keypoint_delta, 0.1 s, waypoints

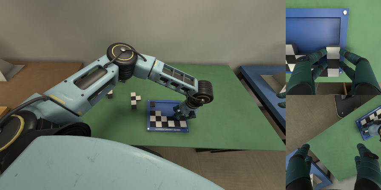R 451 229 100, -1 100 0, -83 -1 55, 112, tips 19 -66 131, 19 66 131, -19 66 131, -19 -66 131. L 217 508 202, 0 100 -1, 100 0 -4, 27, tips 19 21 131, 19 -22 131, -19 -21 131, -19 21 131. Base. Head 21 56. Camera 552, 0 83 55, 100 0 0

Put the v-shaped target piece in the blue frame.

R500500500t500500500i500500500m500500500r500500500 L501509497485500504514500502t500492498i500512496m500512496r500488496 B500500500 E497499
